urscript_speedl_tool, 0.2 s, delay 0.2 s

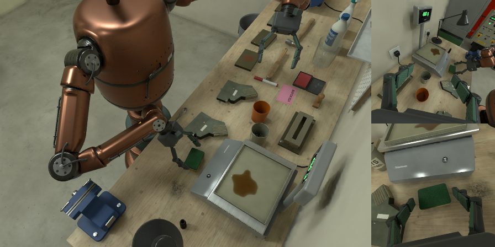R -15 1028 522, 55 79 -26, -42 0 -91, 111. L 320 715 753, -24 58 -78, -96 -3 27, 113. Camera 1979, -3 83 56, 100 4 0

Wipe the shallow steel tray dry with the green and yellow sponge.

speedl(in_tool([-0.002, -0.001, 0.002, 0.01, 0.02, 0.01]), a=5) # right
rq_move(114) # right
speedl(in_tool([0.023, 0.038, 0.236, 0.34, -0.13, -0.28]), a=5) # left
rq_move(145) # left
